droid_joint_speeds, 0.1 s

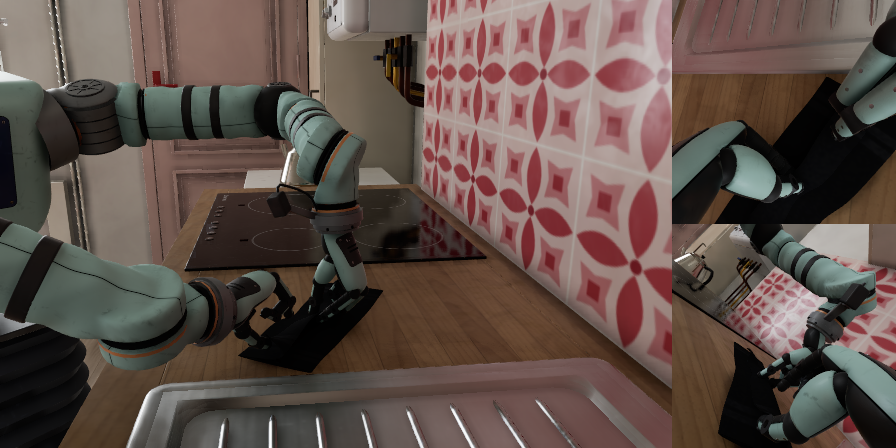R joints 100 15 -110 56 -135 -43 -100, 526 188 35, -7 58 -81, 4 81 58, 19, tips 13 17 104, 13 61 105, 5 37 62. L joints 81 67 -74 89 117 -95 78, 522 273 19, -53 -9 -85, -83 -14 53, 0, tips 12 -32 105, 14 -45 106, 5 -38 53. Torso joints 235. Camera 955 -233 323, -60 75 -27, 78 62 0

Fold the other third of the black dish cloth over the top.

[0.05, 0.12, 0.04, 0.34, 0.05, 0.55, -0.23, 0.83, 0.000, 0.017, -0.002, 0.000, -0.015, -0.002, 0.000, 0.000, 0.000, 0.00, 0.00, 0.00, 0.00, 0.00, 0.00, 0.00, 0.99, 0.000, 0.000, 0.000, 0.000, 0.000, 0.000, 0.000, 0.000, 0.000, 0.000]
